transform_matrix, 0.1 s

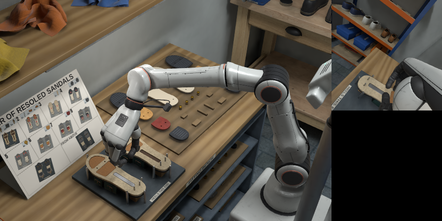R 515 357 961, -5 -1 -100, 1 100 -1, 3, tips 24 49 155, 25 85 157, 9 62 105, -14 58 94, -31 56 84. Base. Camera -232 1146 2130, 45 -61 -66, -79 -61 2
matrix: -0.999 0.007 -0.046 0.515 0.008 1.000 -0.010 0.357 0.045 -0.011 -0.999 0.961; gripper: 0.003; thumb: 0.024 0.049 0.155; index: 0.025 0.085 0.157; middle: 0.009 0.062 0.105; ring: -0.014 0.058 0.094; little: -0.031 0.056 0.084
base: 0.000 0.000 0.000

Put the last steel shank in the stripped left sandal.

matrix: -0.999 0.008 -0.045 0.514 0.008 1.000 -0.010 0.357 0.045 -0.010 -0.999 0.986; index: 0.025 0.084 0.157; middle: 0.009 0.062 0.106; little: -0.030 0.056 0.084
